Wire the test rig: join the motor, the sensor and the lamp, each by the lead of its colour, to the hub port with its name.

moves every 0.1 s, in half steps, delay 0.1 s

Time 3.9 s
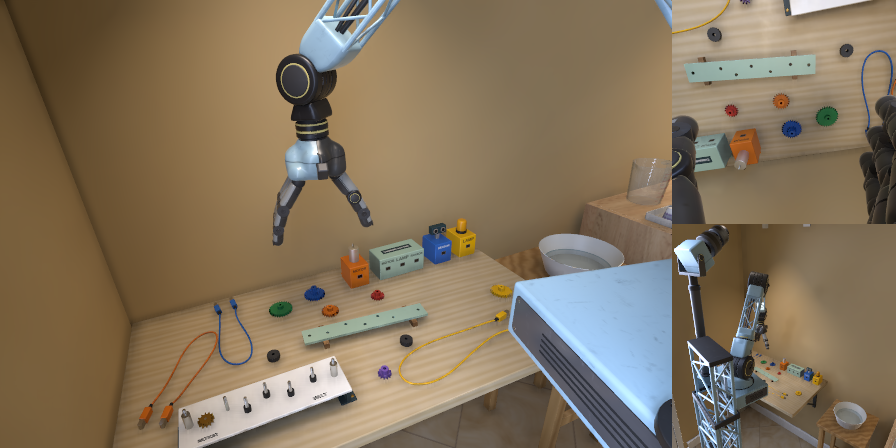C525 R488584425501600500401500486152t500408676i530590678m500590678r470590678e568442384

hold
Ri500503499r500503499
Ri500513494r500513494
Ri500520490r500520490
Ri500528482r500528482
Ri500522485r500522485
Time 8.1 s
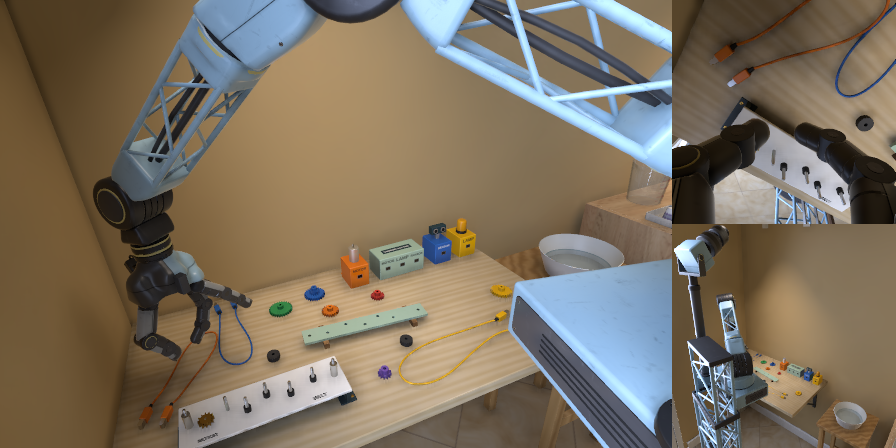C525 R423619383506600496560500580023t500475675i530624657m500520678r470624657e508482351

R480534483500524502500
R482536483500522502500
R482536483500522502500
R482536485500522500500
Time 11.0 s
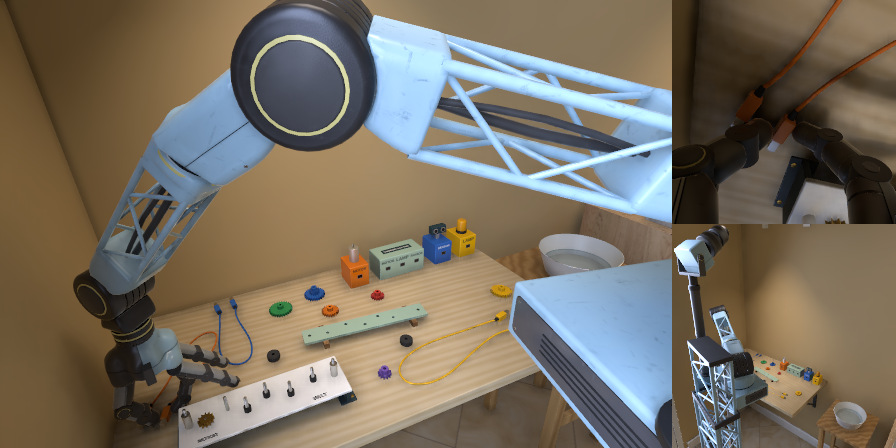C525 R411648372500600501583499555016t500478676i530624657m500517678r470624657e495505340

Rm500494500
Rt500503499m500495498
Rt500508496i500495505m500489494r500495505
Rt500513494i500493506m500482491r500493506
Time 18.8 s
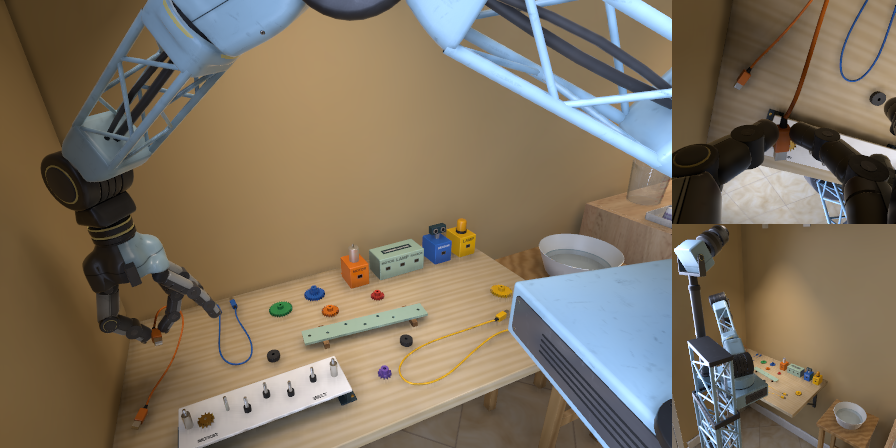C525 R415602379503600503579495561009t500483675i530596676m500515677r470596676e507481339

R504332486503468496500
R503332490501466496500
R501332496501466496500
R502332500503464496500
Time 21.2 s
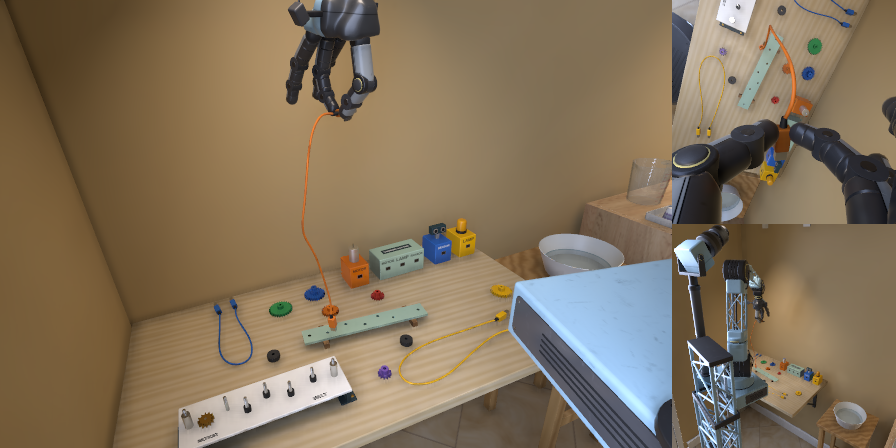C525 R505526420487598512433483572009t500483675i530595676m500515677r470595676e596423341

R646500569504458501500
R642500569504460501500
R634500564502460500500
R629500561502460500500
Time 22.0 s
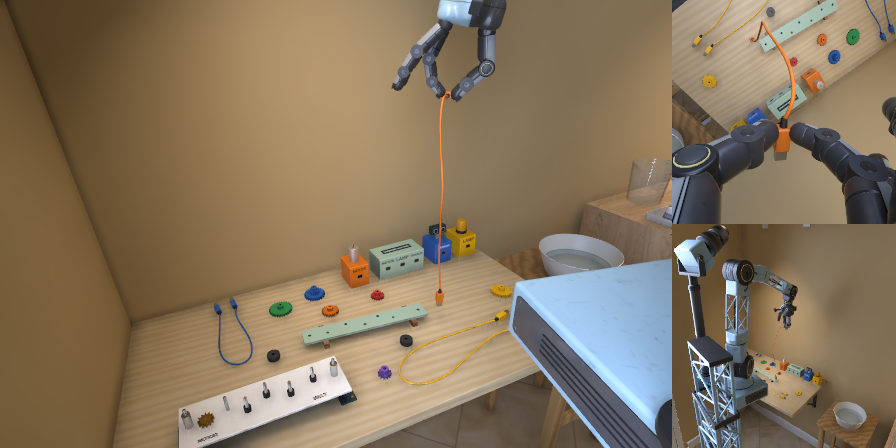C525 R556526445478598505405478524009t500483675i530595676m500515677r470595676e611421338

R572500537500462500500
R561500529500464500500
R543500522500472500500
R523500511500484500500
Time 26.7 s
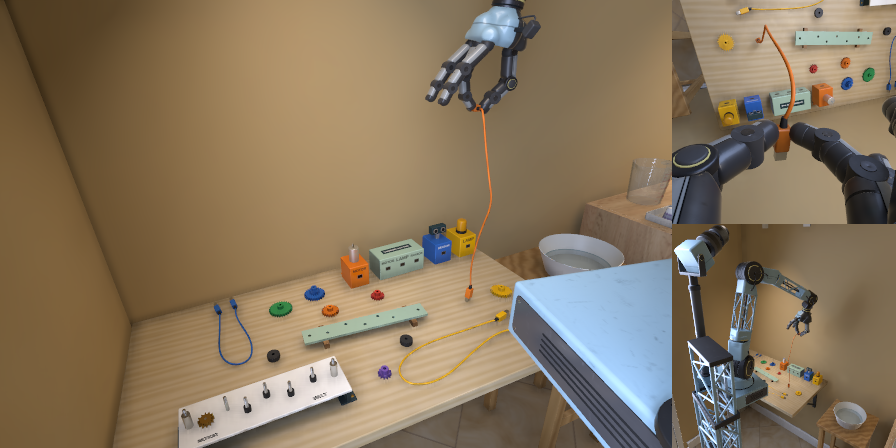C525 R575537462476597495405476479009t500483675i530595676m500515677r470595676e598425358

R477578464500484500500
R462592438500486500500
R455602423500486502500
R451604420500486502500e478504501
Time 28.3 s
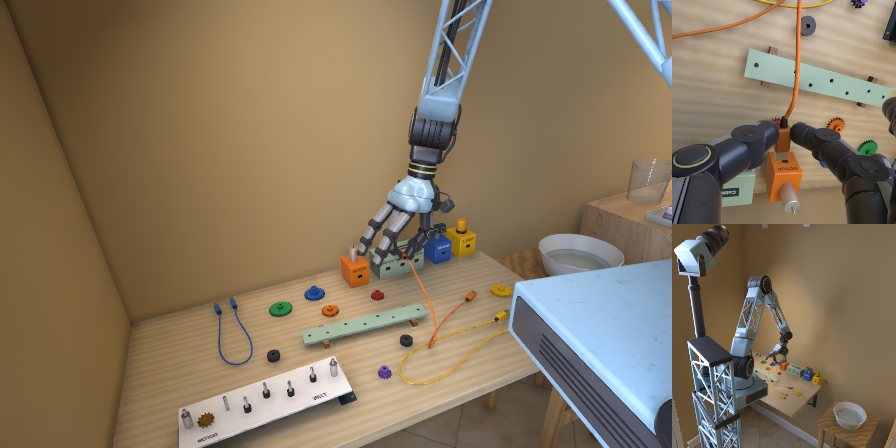C525 R530615441479597487414475455009t500483675i530595676m500515678r470595676e562448389

R432588525502498502500e448572555
R439582532e454572552
R452566538e465564546
R468552542e478554539
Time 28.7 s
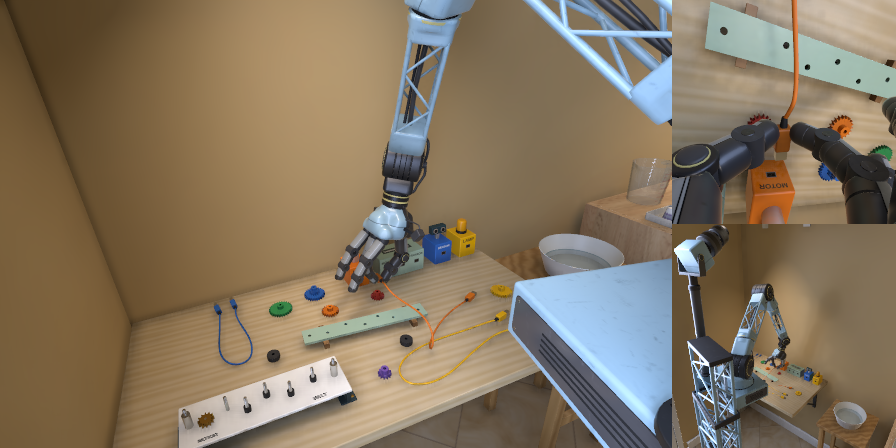C525 R517632446479597487415475454009t500483675i530595676m500515678r470595676e551462399

R478538543502500502500e485544534
R484532540e490538531
R490518527e495522520
Re501510508
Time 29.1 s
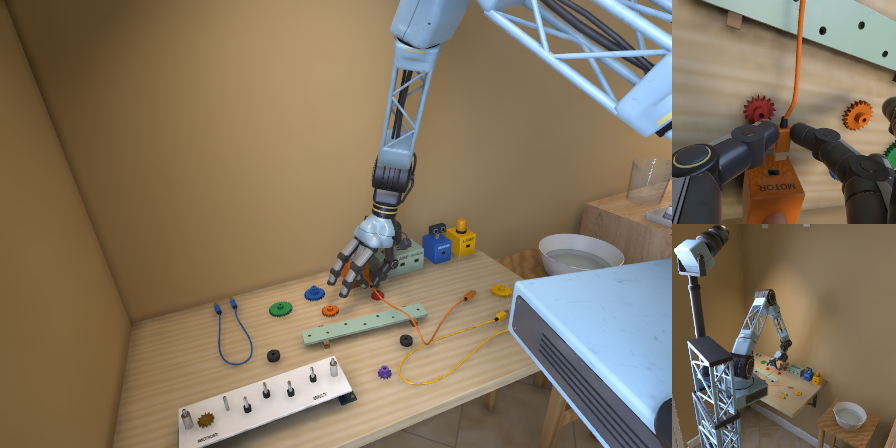C525 R513640454478597487415475454009t500483675i530595676m500515678r470595676e546472406

hold
hold
hold
hold
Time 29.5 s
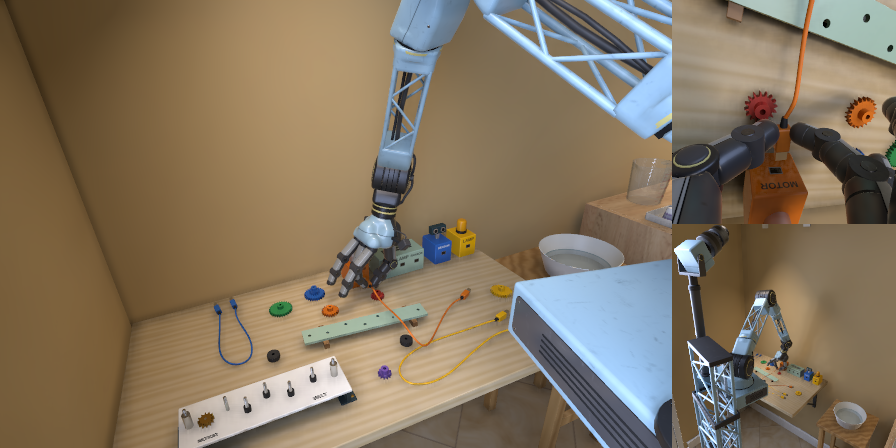C525 R513641454478597488415475454009t500483675i530595676m500515678r470595676e546473407

R500500500
hold
R498502512502496500500
R495506523502490500500
R492506525502490500500
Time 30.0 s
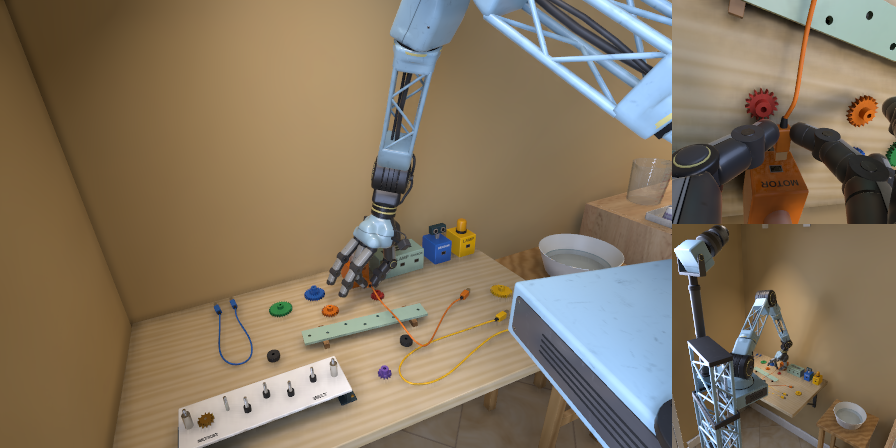C525 R512641456478597488416475452009t500483675i530595676m500515678r470595676e546474407

R493504517
R497498510
R499498506
R501500504
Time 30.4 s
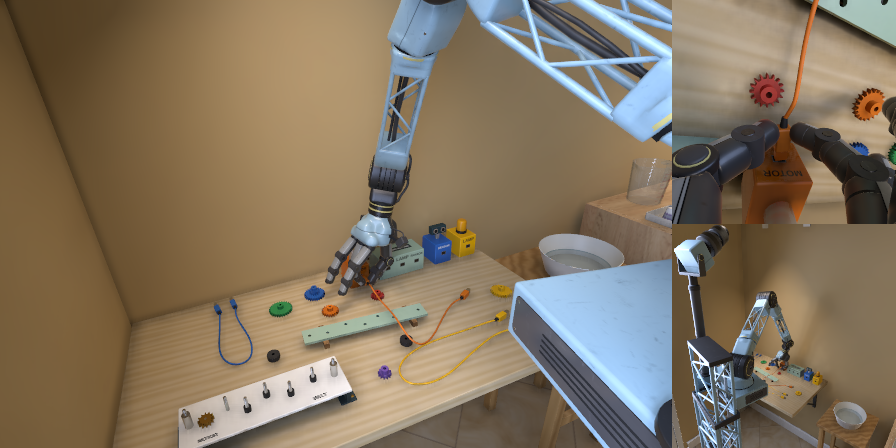C525 R511641459478597488418475449009t500483675i530595676m500515678r470595676e545476409

R502500502
R504500503
hold
R499500504
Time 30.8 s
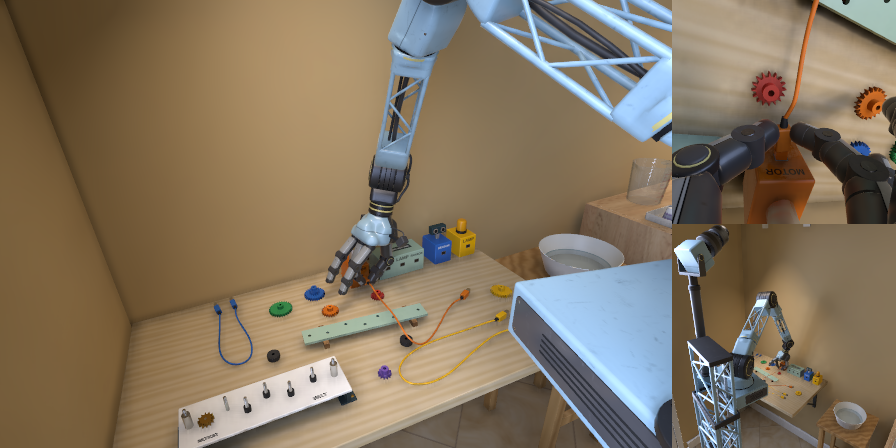C525 R511642460478597488418475449008t500484675i530595676m500515678r470595676e546476409

R497498506
hold
R497500504
hold
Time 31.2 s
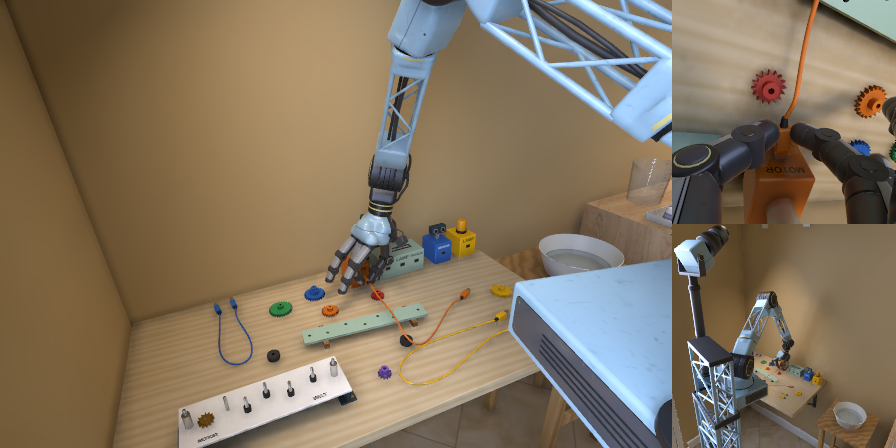C525 R511641460478597488418475449008t500484675i530595676m500515678r470595676e545476409

hold
hold
R493500503504502503500
R487500504507504505500e502494498
R487498508509504505500
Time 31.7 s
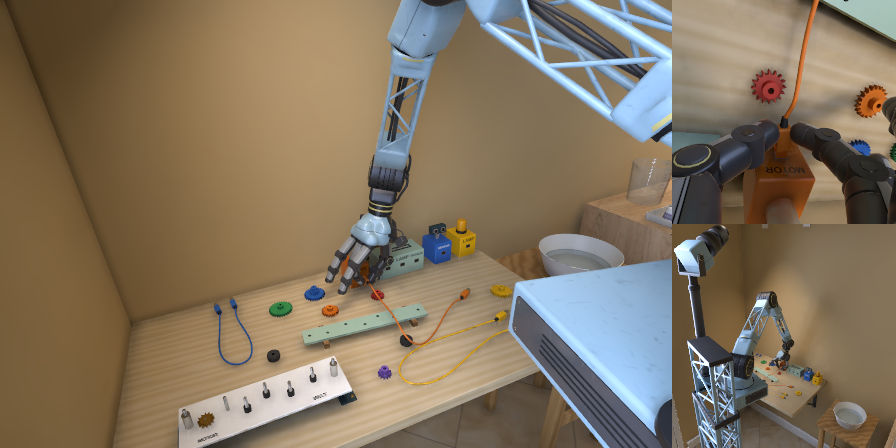C525 R511642460478597488418475449008t500484675i530595676m500515678r470595676e546476409

R486498512507504505500
R488498514507502505500
R488498516511500508500
R488500514518498513500t500524489m500464480
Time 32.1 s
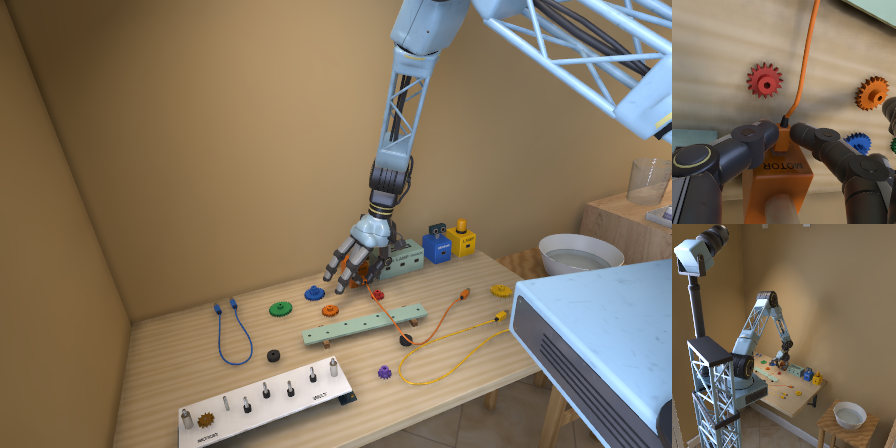C525 R510642461475597493417475450009t500483675i530595676m500515678r470595676e547475410

R493500509524498516500e572484537
Re557490528
R492500511509498505500
hold
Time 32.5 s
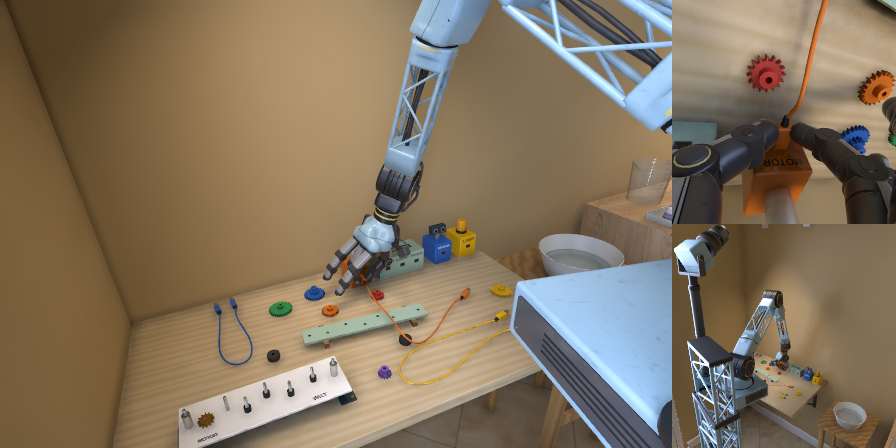C525 R509642461468595504419475447009t500483675i530595676m500515678r470595676e557472415

hold
hold
R495498503
R501498496e508496501
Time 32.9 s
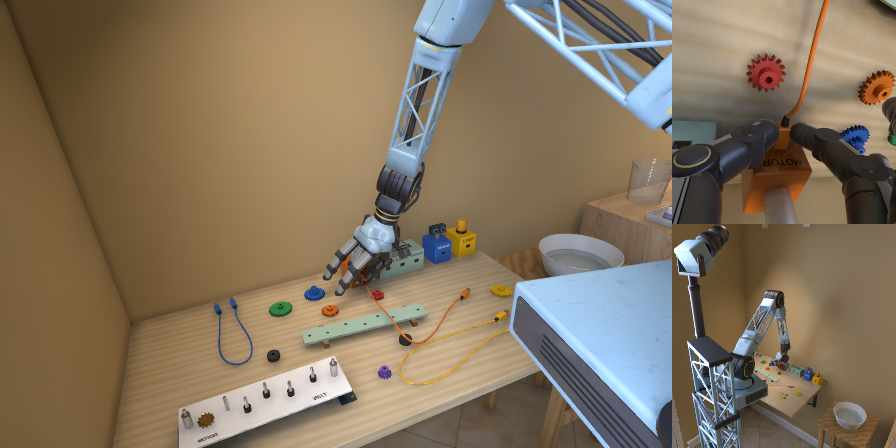C525 R509642461468594505419475447009t500483675i530595676m500515678r470595676e559472416

R501500496e506496501
R501500496e504498503
Re506500503
hold
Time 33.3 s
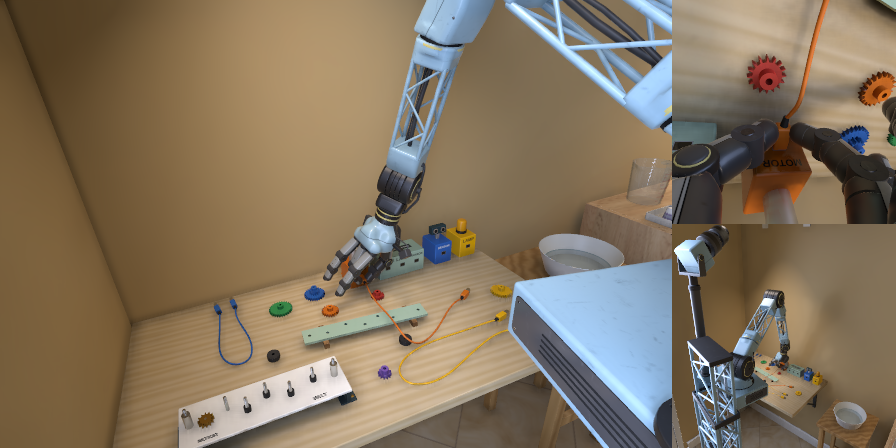C525 R509642461467594505419475446009t500483675i530595676m500515678r470595676e559472416

hold
R500498498500500500500
Rt500513495m500481492
Rt500499500m500499500
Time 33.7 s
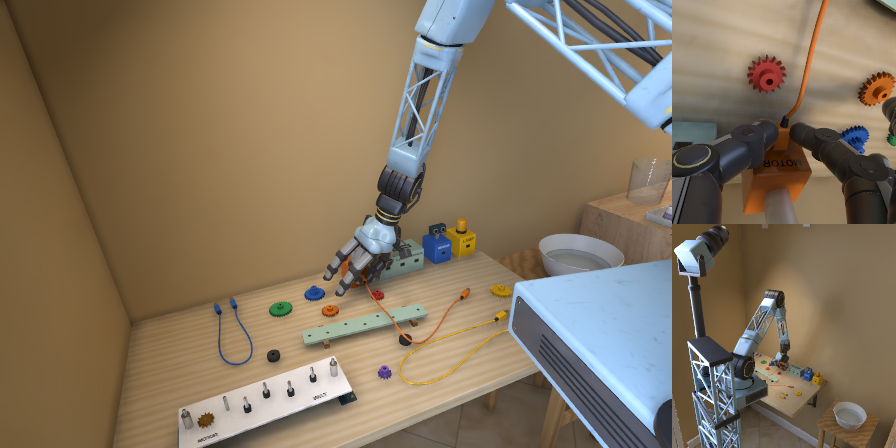C525 R510642461467594505419475446009t500483675i530595676m500515678r470595676e559472415

Rm500501500
hold
Rt500500499m500500499
Rt500500499m500500499
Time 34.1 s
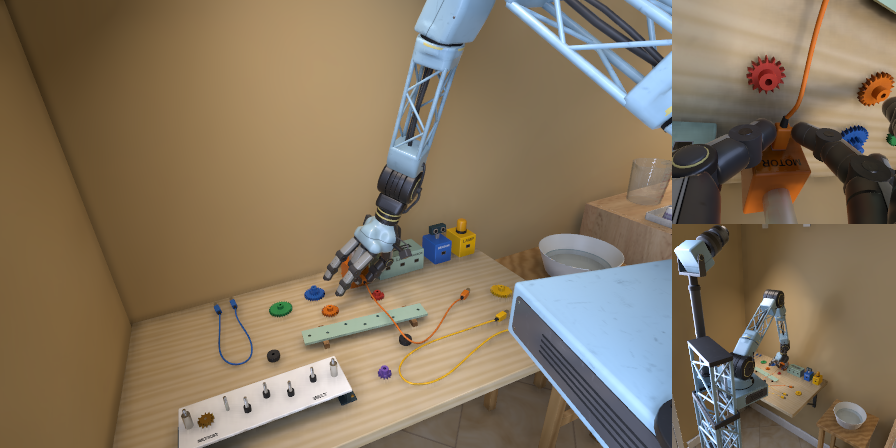C525 R509642461467594505419475446013t500481676i530595676m500517678r470595676e559472415

Rt500496500i500502499m500504500r500502499
Rt500495500i500514492m500505500r500514492
Rt500494500i500517491m500505500r500517491
Rt500497500i500521487m500502500r500521487
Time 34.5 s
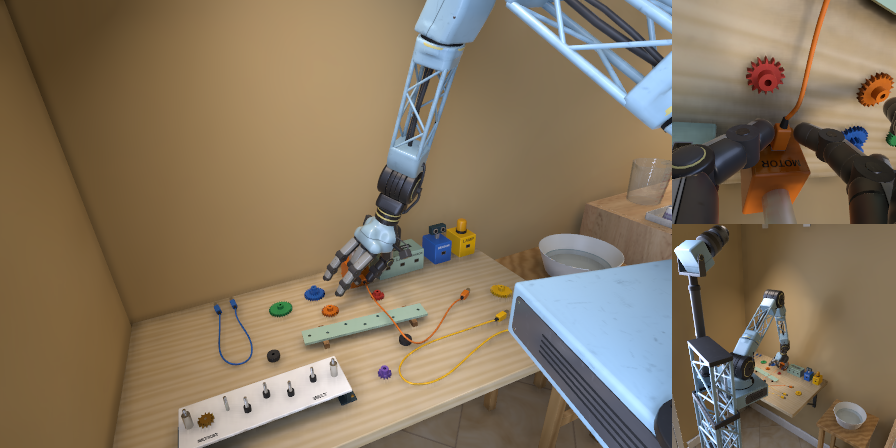C525 R509642461467594505419475446019t500478676i530598674m500520678r470598674e559472415

R500496498t500499500i500517489r500517489
R503492496i500512491r500512491
R503478490t500501500i500507494r500507494
R509460481
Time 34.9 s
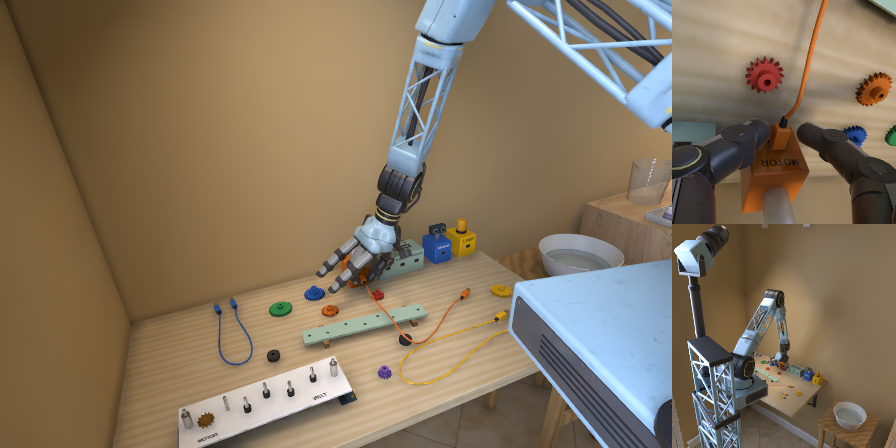C525 R509641460467594505419475446024t500475676i530621660m500522678r470621660e559471415

R522444475498508498500i500502498r500502498
R542434474499524492500
R570444474496542483500
R600466478495554479500
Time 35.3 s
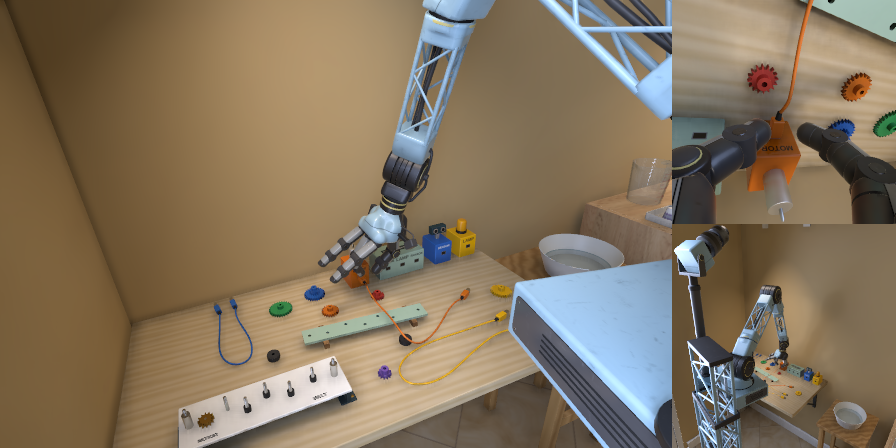C525 R514631456469595507416476452023t500476676i530624657m500522678r470624657e561462406

R622488483491560477500e436482422
R631498487489562476500e430498435
R632500485487562478500e429512447
R632502485487562478500
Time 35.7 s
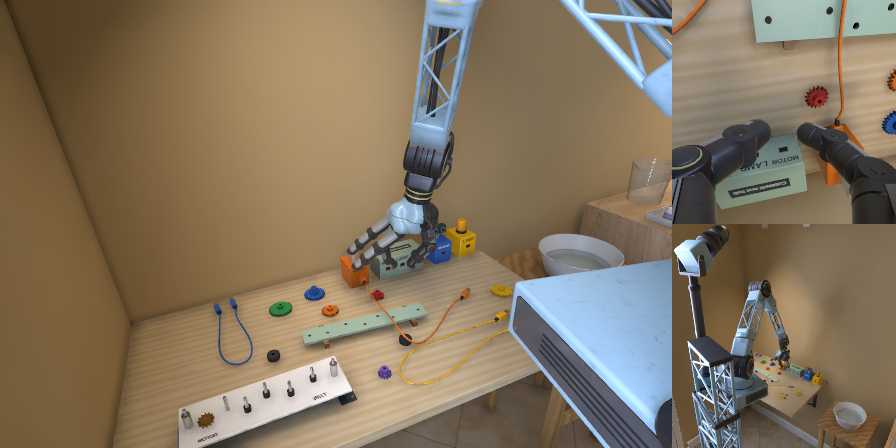C525 R536627453486598511401487489023t500476676i530624657m500522678r470624657e552456392

R627510488485562480500
R615522490484560482500e441550504
R594536491484552484500
R569544496486542488500
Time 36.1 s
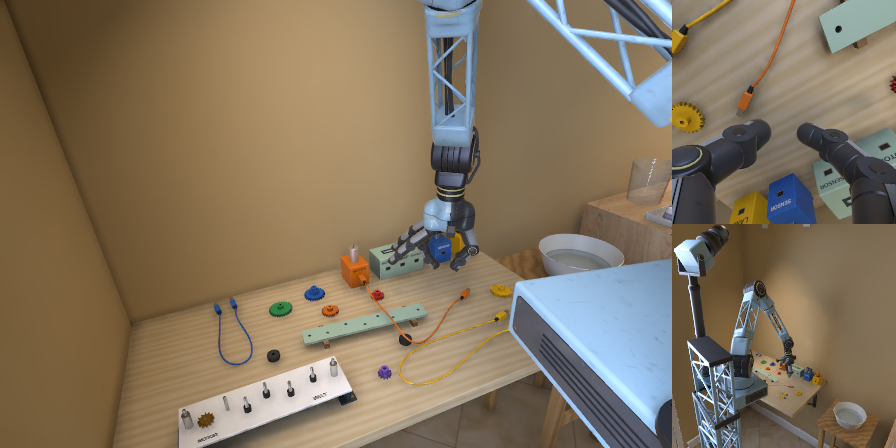C525 R561628450501600503405500531023t500476676i530624657m500522678r470624657e542461389

R543538498491528491500
R520520499497514495500
hold
hold
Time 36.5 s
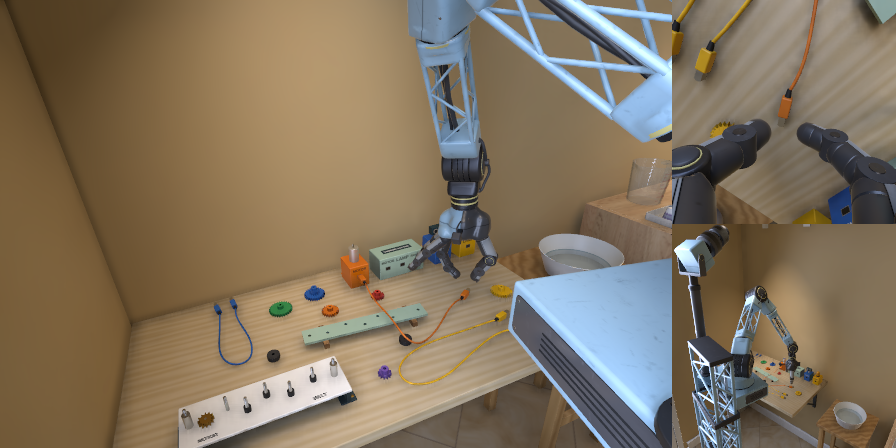C525 R571635449507600496414509551023t500476676i530624657m500522678r470624657e537470394

hold
R488518502495500493500t500501500m500499500
R473534502492500487500t500504500m500496500
R469544504492500485500
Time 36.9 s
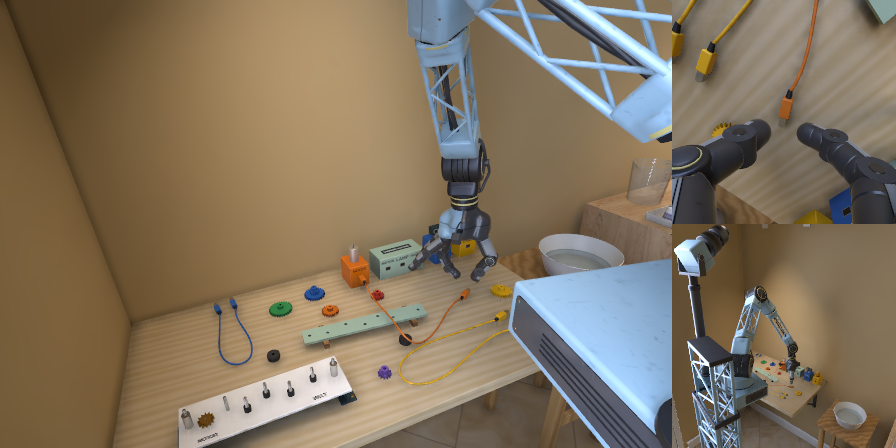C525 R571636449508600495414510551023t500476675i530624657m500522678r470624657e535471394

R477538503494500489500t500504500m500496500e447560492
R492530501i500499501m500496499r500499501
R496524499t500509497i500494505m500486495r500494505
R503516496t500499500i500501500m500499500r500501500
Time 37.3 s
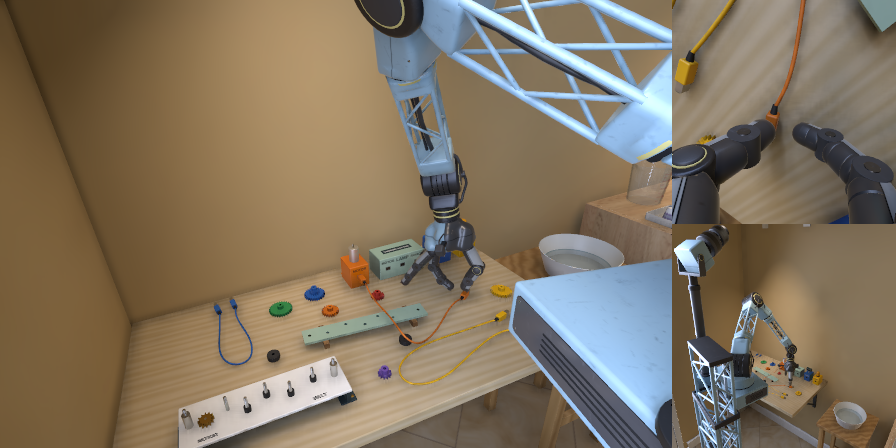C525 R566644449516598490416519550014t500480675i530624657m500518678r470624657e524484392

R509510493t500505499i500498502m500493498r500498502
R514508490t500497502i500503497m500506503r500503497
R516510486
R516514484502500502500t500493504
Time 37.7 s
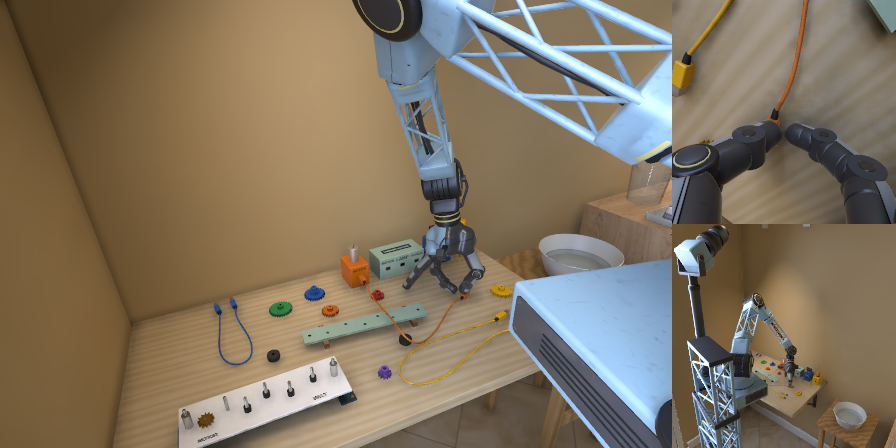C525 R567645448517598490416519550001t500487673i530623659m500511676r470623659e525484394

R516518484505500507500t500491505
R514518490508500515500t500492504
R511510492511500522500e595446556
R513510494513500524500e607446560
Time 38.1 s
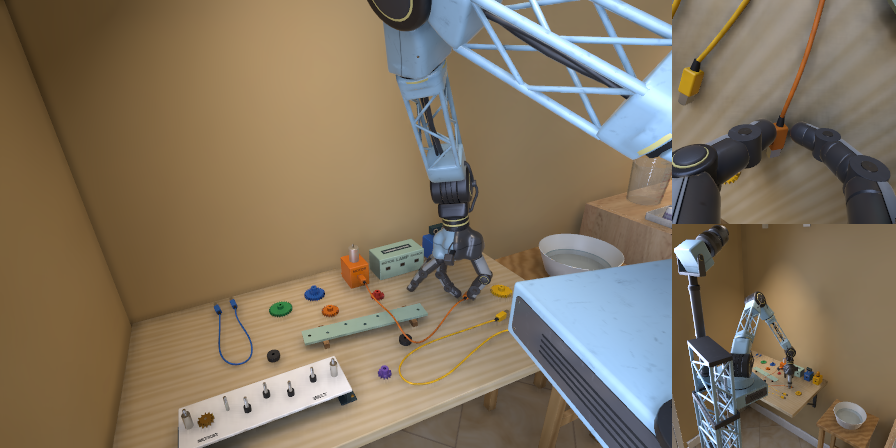C525 R570647445513599493415515551014t500479677i530624657m500516678r470624657e530480397

R513506492513500522500t500500501e605454556
R511506494510500516500t500500501e579472544
R505508497505500509500t500499500e545488527
Re520500515
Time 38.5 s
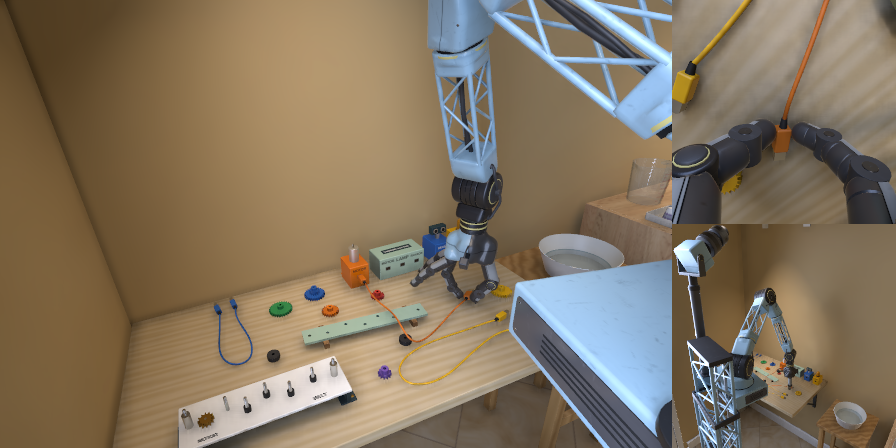C525 R572647444499600501414499551013t500481676i530624657m500518679r470624657e548471406

hold
Rm500498499
Rt500504499i500499501m500489496r500499501
Rt500514494i500497503m500475489r500497503
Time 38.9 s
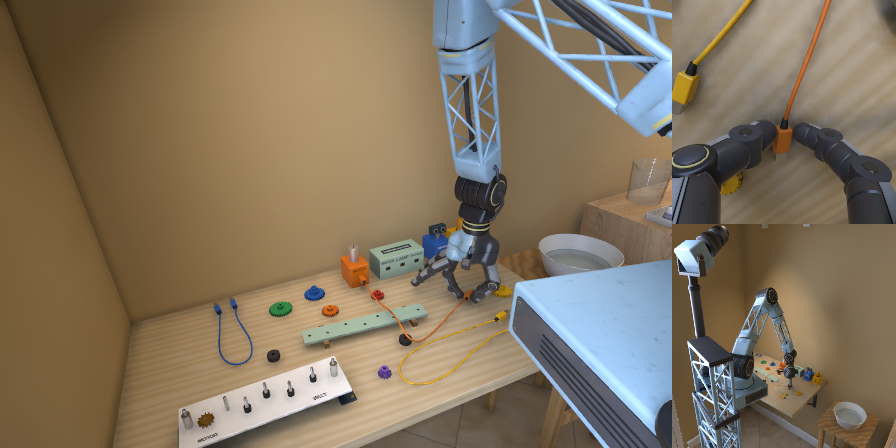C525 R572647444498600501414498551014t500481675i530624657m500518679r470624657e549471407

Rt500523490i500494505m500464481r500494505
Rt500525488i500492506m500464480r500492506
Rt500524489i500492506r500492506
Ri500492506r500492506
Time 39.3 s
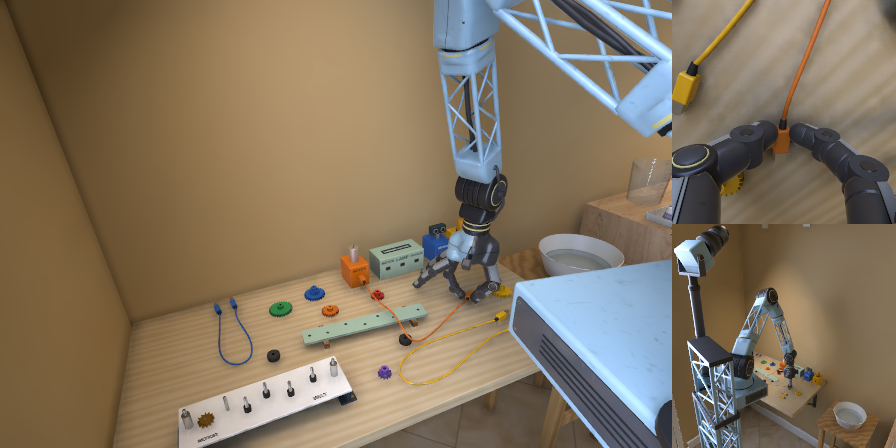C525 R572648444498600501414498551009t500483675i530619661m500515677r470619661e549471407

R498496502i500492505r500492505
R498472502i500492505r500492505
R495442503502496502500i500492505r500492505e502458458
R485410506503486505500i500493504r500493504e503436434
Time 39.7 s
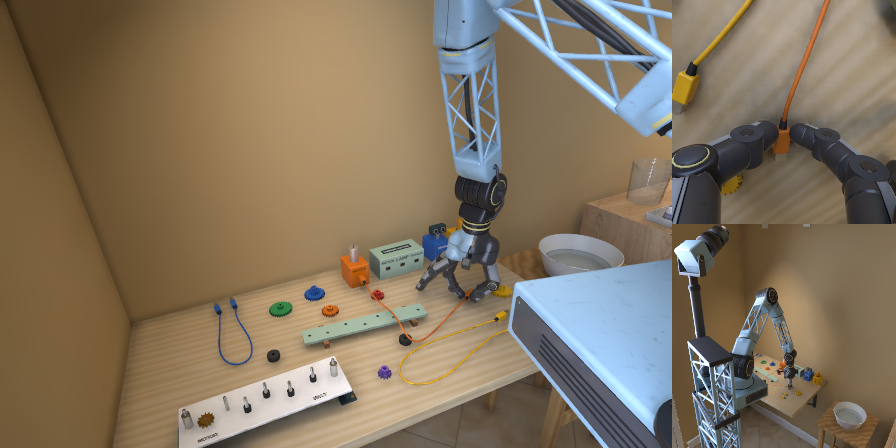C525 R572646444498600501414498551009t500483675i530609668m500515677r470609668e550469406

R470394512503474508500i500493504r500493504e513428425
R455386518503458510500i500493504r500493504e529424425
R442398522502444514500e537436443
R426438522502434516500i500495503r500495503e535466481
